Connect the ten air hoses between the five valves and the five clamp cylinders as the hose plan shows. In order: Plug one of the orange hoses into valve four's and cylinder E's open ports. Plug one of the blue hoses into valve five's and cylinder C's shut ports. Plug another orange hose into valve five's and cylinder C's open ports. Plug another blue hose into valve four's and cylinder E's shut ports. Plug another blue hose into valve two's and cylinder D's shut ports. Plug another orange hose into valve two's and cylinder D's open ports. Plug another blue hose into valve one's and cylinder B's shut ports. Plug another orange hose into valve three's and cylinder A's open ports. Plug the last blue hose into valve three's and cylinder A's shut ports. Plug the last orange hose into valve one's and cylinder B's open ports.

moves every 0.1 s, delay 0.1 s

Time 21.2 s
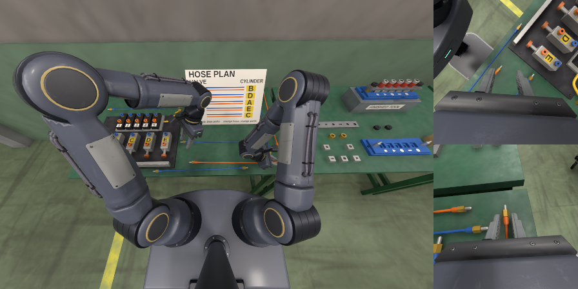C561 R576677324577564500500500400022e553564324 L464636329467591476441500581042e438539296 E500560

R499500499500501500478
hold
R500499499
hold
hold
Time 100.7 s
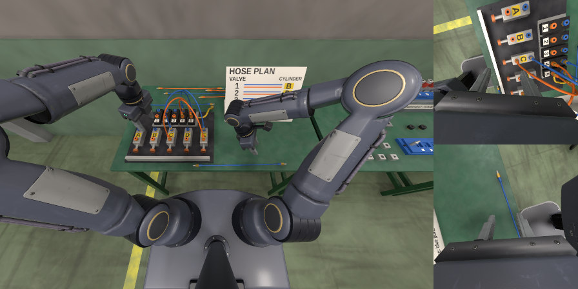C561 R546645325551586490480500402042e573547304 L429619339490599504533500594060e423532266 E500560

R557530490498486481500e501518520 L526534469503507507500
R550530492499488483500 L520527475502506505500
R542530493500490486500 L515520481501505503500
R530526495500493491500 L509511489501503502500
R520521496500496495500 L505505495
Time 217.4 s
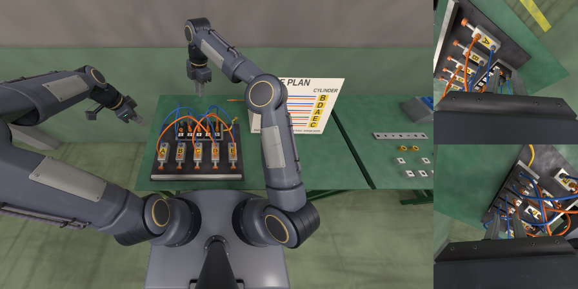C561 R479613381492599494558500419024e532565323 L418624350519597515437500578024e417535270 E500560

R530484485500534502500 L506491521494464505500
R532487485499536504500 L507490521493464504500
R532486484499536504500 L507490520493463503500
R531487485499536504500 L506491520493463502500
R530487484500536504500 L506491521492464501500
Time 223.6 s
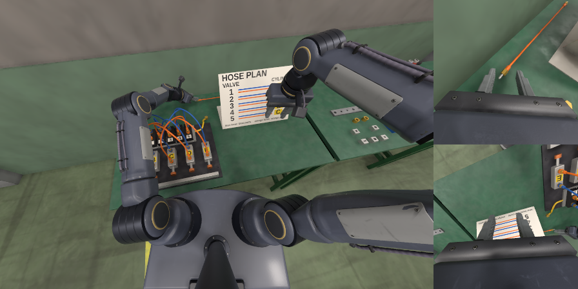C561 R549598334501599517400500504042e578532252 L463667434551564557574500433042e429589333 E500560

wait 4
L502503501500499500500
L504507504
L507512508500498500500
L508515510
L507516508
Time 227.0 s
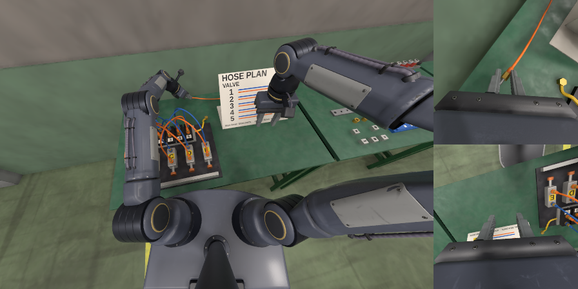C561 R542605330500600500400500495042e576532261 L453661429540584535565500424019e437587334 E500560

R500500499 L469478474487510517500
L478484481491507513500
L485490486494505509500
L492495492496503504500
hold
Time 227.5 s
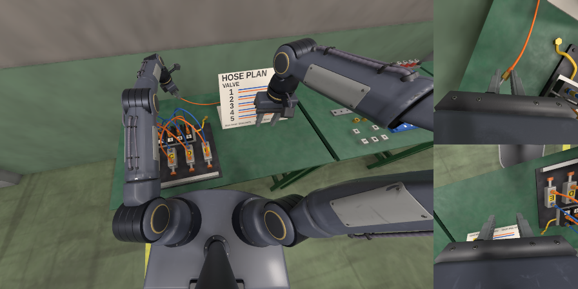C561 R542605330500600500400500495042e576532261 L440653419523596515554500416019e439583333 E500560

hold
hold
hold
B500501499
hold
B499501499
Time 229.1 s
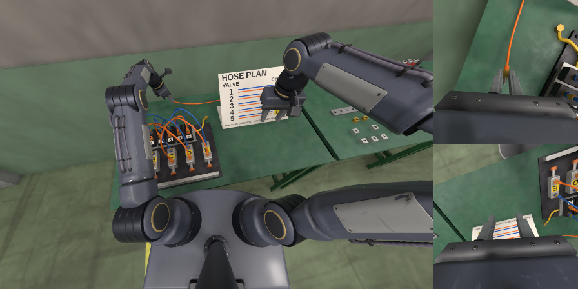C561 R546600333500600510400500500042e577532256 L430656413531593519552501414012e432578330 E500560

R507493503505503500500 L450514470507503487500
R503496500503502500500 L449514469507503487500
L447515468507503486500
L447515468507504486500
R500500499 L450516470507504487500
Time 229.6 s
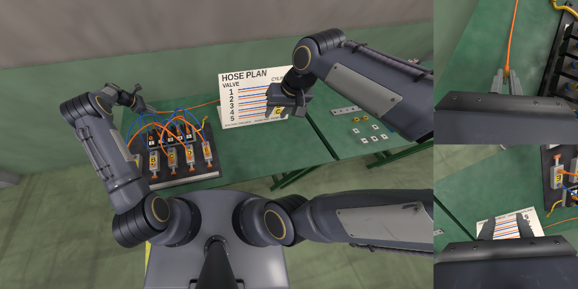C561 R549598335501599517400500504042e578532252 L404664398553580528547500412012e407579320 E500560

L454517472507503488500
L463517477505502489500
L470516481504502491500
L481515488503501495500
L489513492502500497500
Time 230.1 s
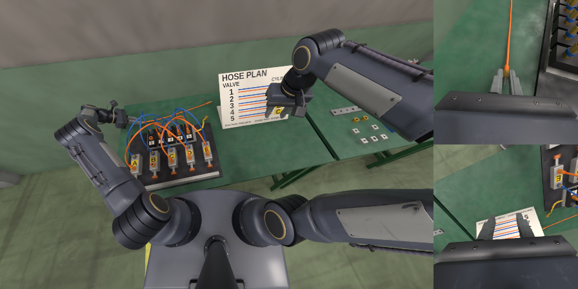C561 R549598335501599517400500504042e579532253 L384673386568566532543500410012e389597313 E500560

L497508497
L499506498
hold
hold
L501502499499500501512
hold
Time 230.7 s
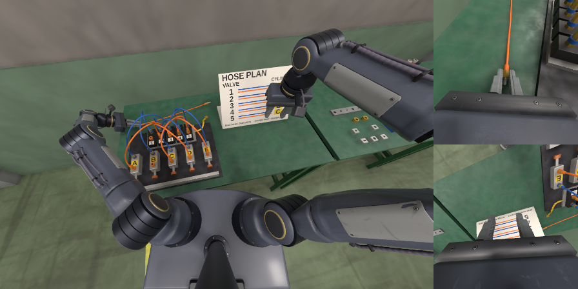C561 R549598335501599517400500504042e578532253 L382675385570563534543500410012e387604312 E500560

L501501499
R501499499500499500500
R500500501498496500500 L499496498
R499502504497493500500 L496493496500501501500
R498504508495488500500 L493487495499502502500
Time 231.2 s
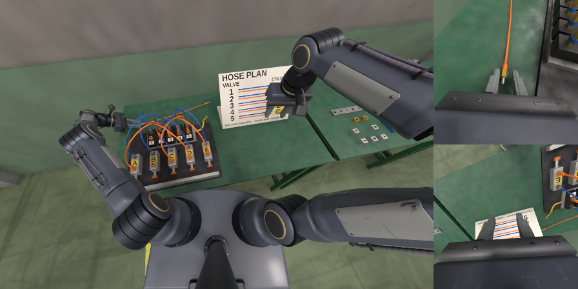C561 R548598335500599515400500500042e578532253 L381675385569564533543500410024e387604312 E500560

R498505510493484500500 L494481494499505503500
R497506511492482499500 L497471493498510506500
R497507511493482498500 L502464492497516509500
R498505508495485499500 L509455493497522513500
R499503505496490499500 L516451493497527516500
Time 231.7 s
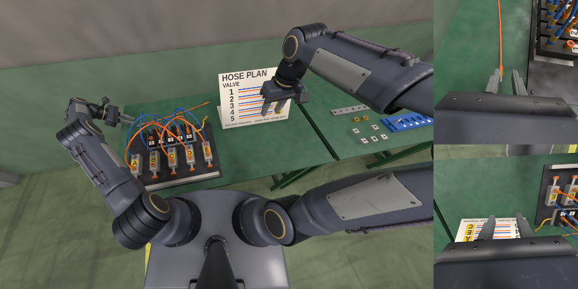C561 R547601341500600503404500472042e575532265 L380663381567572519526500404024e389599313 E500560

R501501501498495500500 L522446494498531519500
R501500500 L525444494500533521500
L527443494503535521500
L525445494505534520500
L524445495507534519500
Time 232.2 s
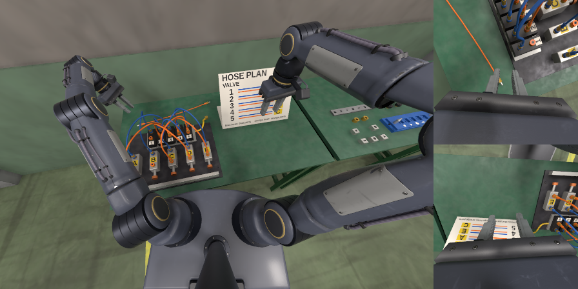C561 R546602342500600500406500466042e574532269 L390635379539591489470501404024e405578318 E500560

R500500499 L522449495509531517500
L519456496509527514500
L515464496508522511500
L511474497506516507500
L507483498504510504500
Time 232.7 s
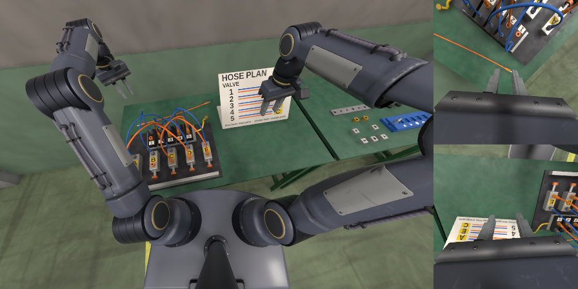C561 R546602342500600500406500466042e574532269 L400613378509599492429500429024e420554309 E500560

L504492499502505502500
hold
hold
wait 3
L499499499
hold
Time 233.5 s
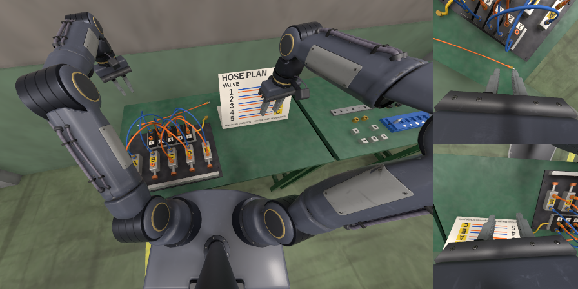C561 R546602342499600500406499466042e574532269 L401610377506600494425500434024e422550306 E500560

hold
hold
B500504503
B499515512
B498531524
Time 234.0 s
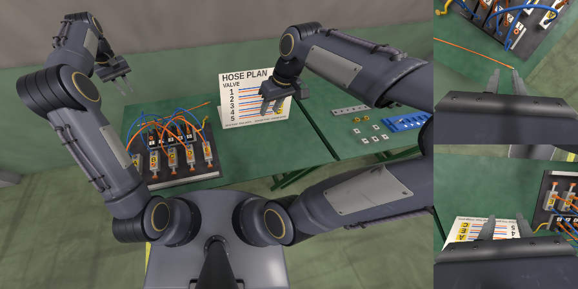C561 R546602342499600500406499466042e574532269 L401610377505600494425500434024e422551307 E500560

R495498498500500499500 B497545534
B496554542
R498499499 B495557545
B496554543
B497547537
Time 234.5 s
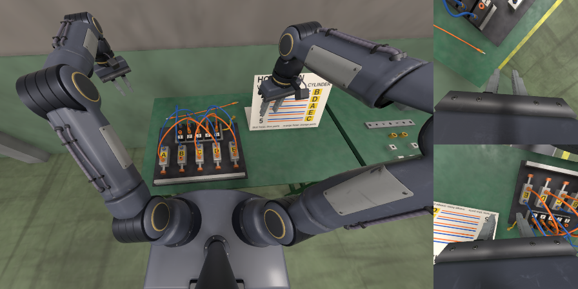C561 R546602342500600500406500466042e578532268 L401610377506600494425500434024e426551308 E500560

B498533527
B499519515
hold
hold
hold
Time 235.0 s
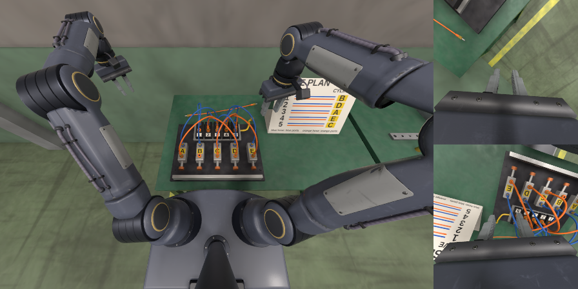C561 R547602342500600500406500466042e575532269 L402610378506600494425500434024e423550306 E500560

hold
hold
hold
hold
R502503504499496499500 L505501500500503500500
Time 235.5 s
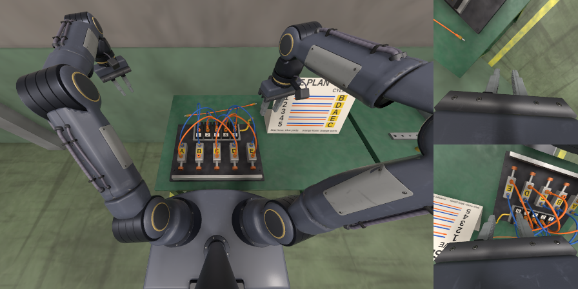C561 R546602342500600500406500466042e574532269 L401610377506600494425500434024e422551307 E500560

R503507511497492499500 L508504501499508500500
R504514521494486497500 L512509504498515499500
R504519530493481496500 L515513506498521499500
R503526541491474493500 L518518510497528498500
R503530548489469491500 L522521512497534498500
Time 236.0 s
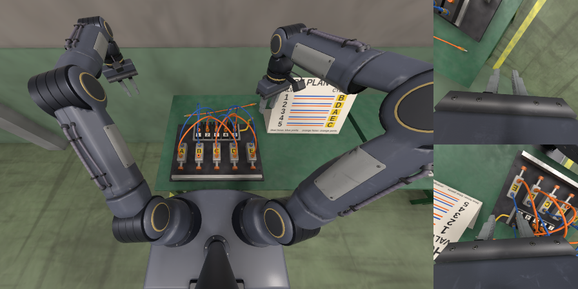C561 R548608352505600492416500445042e571535281 L406614380505599490411500454024e423552309 E500560

R503534554489466489500 L524524514496537499500
R504535556491464488500 L525524513496539500520
R504536557493463486500 L525524513495540500500
R503536557495464485500 L525524514495539501500
R503535558497464484500 L525525515496539501500
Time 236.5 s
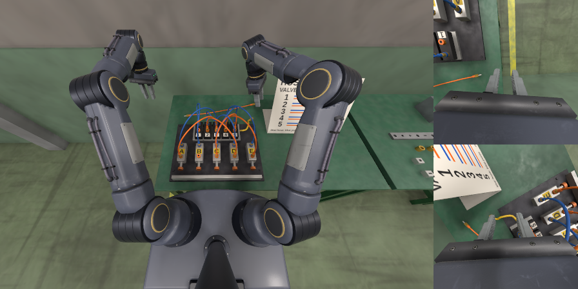C561 R549626380534593486463499407042e558553314 L418627387496598481402500520025e428562319 E500560

R503536559499463483500 L526525516496540502500
R503535557501463483500 L525524515497539503500
R502535555503464483500 L526524515497539503500
R502536550505468484500 L526524515497540503500
R501536543506473485500 L525524516498539504500
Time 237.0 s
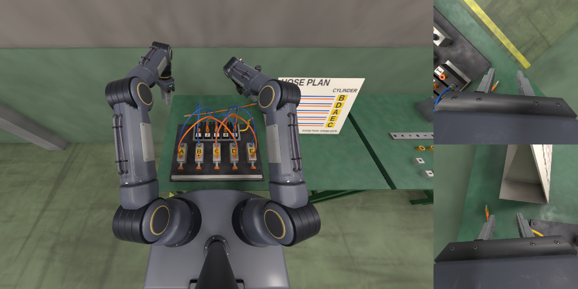C561 R551645410560579515526499403042e543574330 L431640396479596483439500579044e439571327 E500560

R502535534506480488500 L523521514499534504500
R503535525506485491500 L520518512499530504500
R505529515505491494500 L515514510500524503500
R505523508504496496500 L512510507500518502500
R504514504 L507506503500510501500
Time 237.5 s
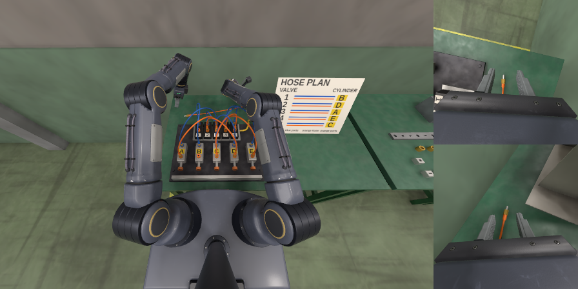C561 R552663424565565538551499414042e537589334 L441650403466594496489500599044e447575330 E500560

R503509501 L504502501501505500500
R502504500
L500499499
hold
hold
hold
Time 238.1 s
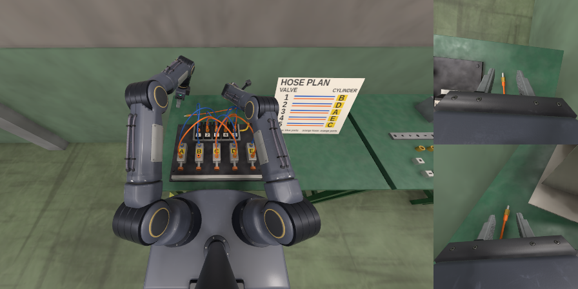C561 R553667425566564539551500414042e536593335 L443652404466594499496500600044e448575330 E500560

hold
hold
R500498498
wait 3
R502503501500497500493
R505507503500493500500
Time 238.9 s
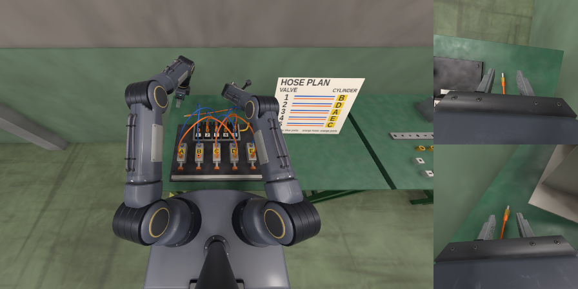C561 R553667425565564539552500414042e536592335 L443652404466594499496500600044e448575330 E500560

R509513505500490500500
R511517506500488500500
R509518505500490500500
R506515504501494500500
R503510501501497500500
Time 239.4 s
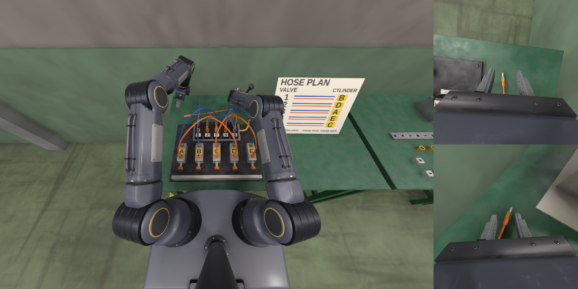C561 R557674428558565550565500424035e540592336 L443652404466594499496500600044e448575330 E500560

R502506500
R501502499
hold
hold
R500499499500500500465
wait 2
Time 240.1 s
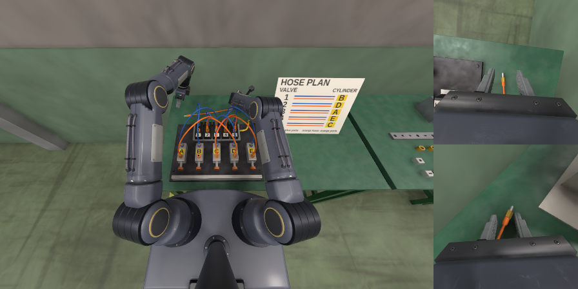C561 R558677429557564551566500425035e541594336 L443652404466594499496500600044e448575330 E500560

hold
hold
hold
hold
hold
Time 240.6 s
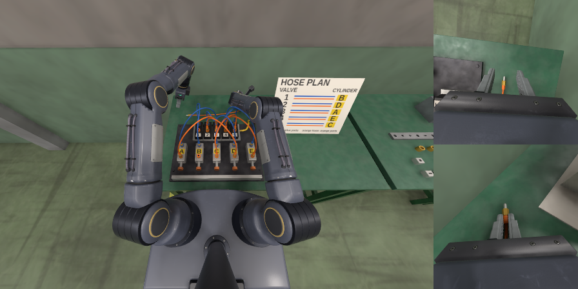C561 R558677429557564551566500425010e541594336 L443652404466594499496500600044e448575330 E500560

R500495498 L503495500
R499491498499501501500 L507491502500501501500
R496482496498502503500 L514487504
R493474492496504505500 L520484504500501500500
R487463488494507508500 L527483504500500499500
R484458483491510511500 L530486503
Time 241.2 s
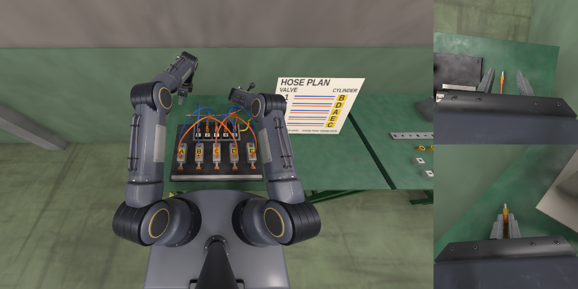C561 R556671427556568548564500423010e542589335 L448647406465594499497500600044e452576330 E500560

R482458477489514516500 L530497500
R481459471488518520500 L527508496500499502500
R482462467488522524500 L520520493500499506500
R485467465489525525500e520492497 L511527493500499509500
R488470463491527527500 L503532493500500509500
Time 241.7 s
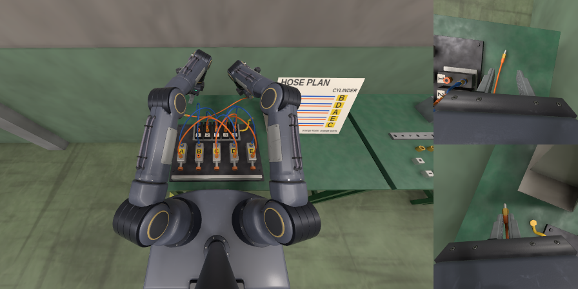C561 R547650416542588520542501409010e547578331 L461648406463593498496500600044e461582332 E500560

R490475464493526526500 L498530494500500508500
R492478468496523524500 L494525495500500505500
R493483474498519519500 L494518497500500503500
R495487481499514514500 L494511498
R496492487499509509500 L496507499
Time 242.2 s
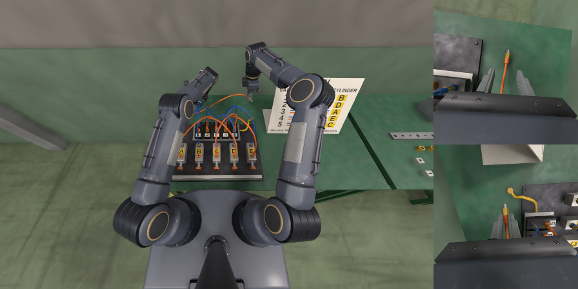C561 R542638400505600501501501400010e562568325 L461662404452588498495500600044e465589333 E500560

R498495493500505505500
hold
hold
hold
hold
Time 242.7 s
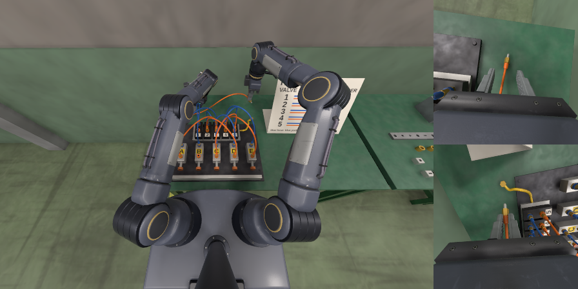C561 R541636397496600500492500400010e567565322 L460664404452587498495500600044e465590333 E500560

hold
R499500499 L498499498
hold
R500500500
hold
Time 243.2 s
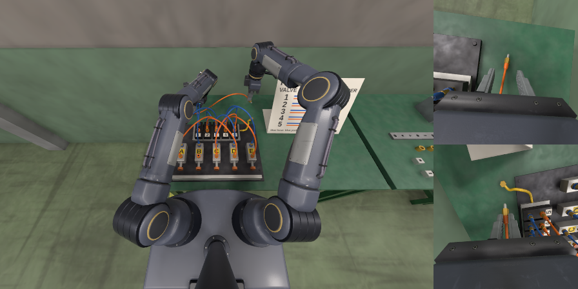C561 R541636397496600500492500400010e567565322 L460664404452587498496500600044e465589333 E500560

R500499499
L499500498500500500478
L497502498500502500500
L495505499500503501500
L491510499500506502500
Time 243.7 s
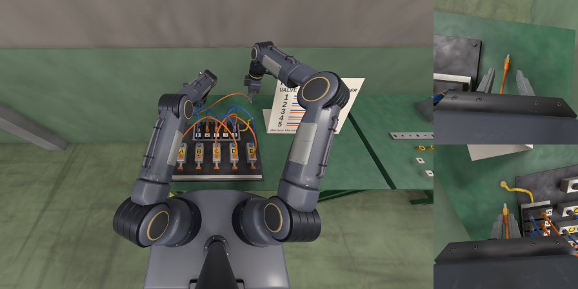C561 R541636397496600500492500400010e566565322 L459665404451587498497500600038e465589333 E500560

L488515499500508502500
L488516499500508502500
L490515499500506502500
L494513499
L496510499501502500500
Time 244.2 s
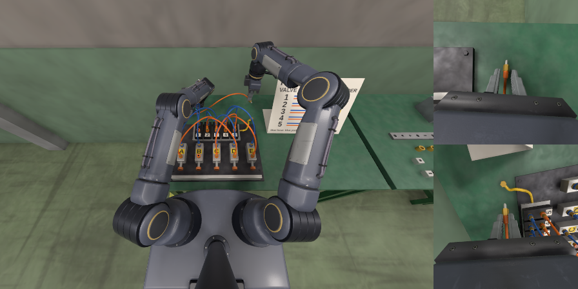C561 R541636397496600500492500400010e566565322 L454672404448586504508501600022e463588333 E500560

L498507499
L498504499
hold
hold
hold
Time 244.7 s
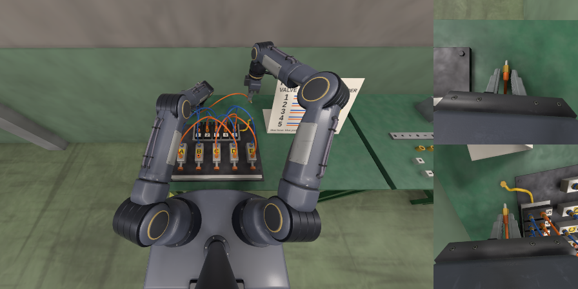C561 R541636397496600500492500400010e566565322 L453675404449586505510500600022e463589334 E500560

L500499499500500500478
hold
hold
hold
hold
hold
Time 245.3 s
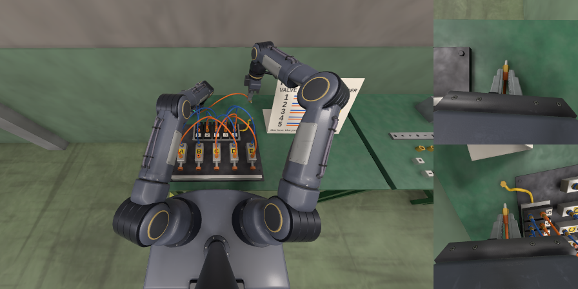C561 R541636397496600500492500400010e566565322 L453675404448586505510500600010e463590334 E500560

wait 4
R497495495500502501500 L499495499
R493490492500504502500 L500491499
R488483487501507503500 L503482500500500497500
R483477482501510504500 L506475501499500495500
R478469477501513505500 L509464501499500492500
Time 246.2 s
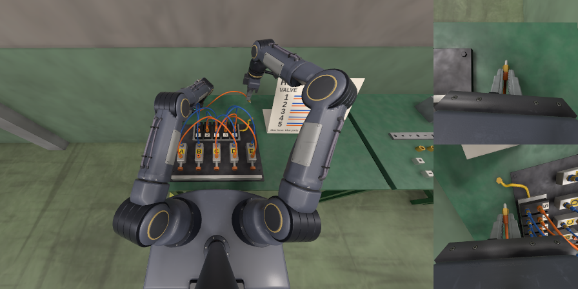C561 R538632393494600502484500401010e567562320 L454671404451587505510500600010e462587333 E500560

R474464473501516506500 L513456500499502489500
R471459469502519507500 L515446497499505487500
R470457468502519507500 L516442491498508486500
R470457468503519507500 L516439484497511487500
R470458469503519507500 L514439479497513489500
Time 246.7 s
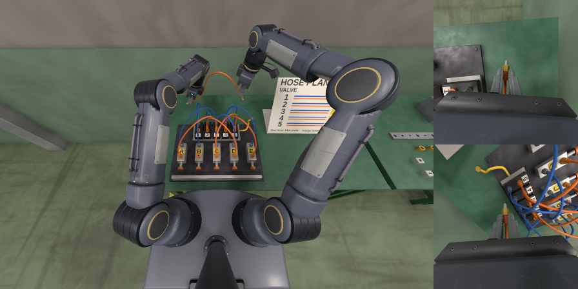C561 R524612379484598508455500410010e568548306 L461646403470595506518500598010e456573328 E500560

R470457468504520507500 L512437473498516491500
R470458468504519506500 L510439470497516492500
R470464468504519505500 L508445469496514492500
R471472468504520504500 L506453469495511491500
R470484465503522503500 L501464466495506489500
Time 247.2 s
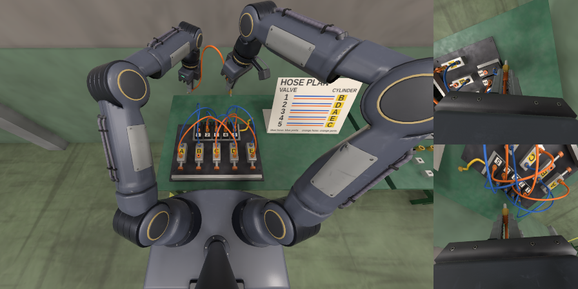C561 R509592364479595523427500432010e567536288 L467615390487599506543500590010e446553315 E500560

R470497462502523502500 L497478464494500487500
R470514461499524500500 L493495465493493485500
R470527459498525499500 L491509466491489483500
R470537459497525499500 L493522469491487481500
R472543460498525500500 L498531475492488480500
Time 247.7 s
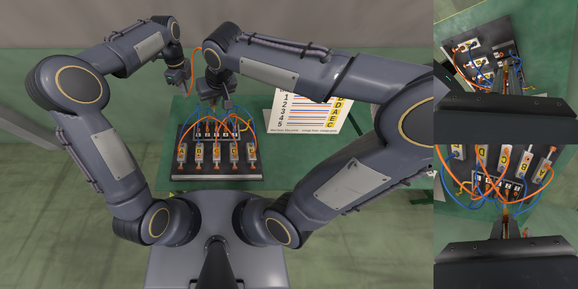C561 R493597344490595530405500468010e562532279 L465611372513599495536500593010e432544303 E500560

R474547465502521501500 L505537483494491480500
R477549471507516501500 L511540489495495481500
R479553476511512501500 L514543494495498482500
R482554482515508501500 L515543497496499483500
R485552488517504501500e453505501 L513540499497499486500
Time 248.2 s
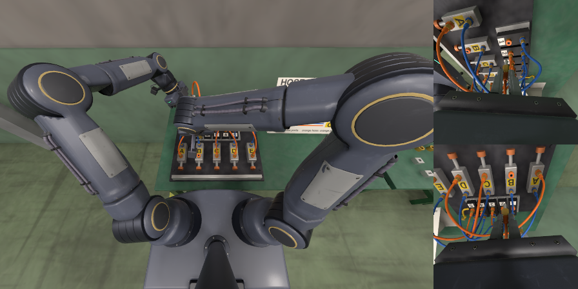C561 R481623329500591541400501498010e547531281 L469631366546588487526500597010e421548303 E500560

R488548492517501501500 L511535498497500488500
R493542495514500501500 L507528499498500492500
R496536496511500501500 L504524499499500494500
R498527498508500501500 L502518499499500496500
R500519499505500501500 L501514499
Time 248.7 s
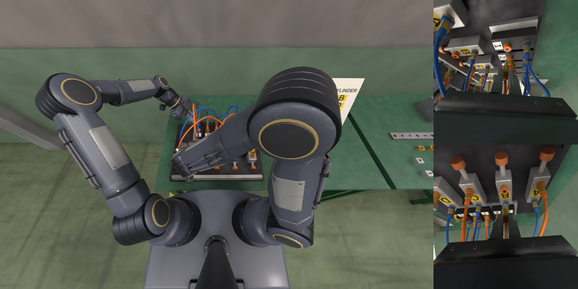C561 R476646326500578563400500499010e522535279 L473647366560578484525500597010e415559312 E500560

R501512499 L501509499500500499500
R502508499501500500500 L501506499500500499500
R501503499 L501502499
hold
hold
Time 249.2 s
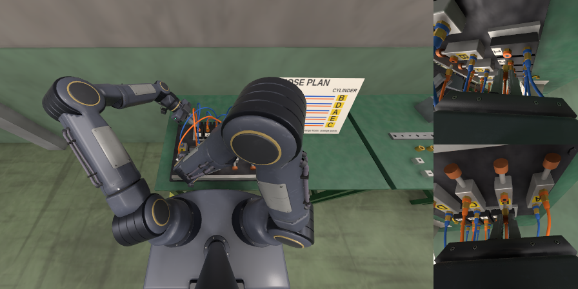C561 R476651326499576565400500499010e514538279 L473651366562577484525500597010e414563314 E500560

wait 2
R501499499501500500500
L502499499
R502499499
hold
L502500499
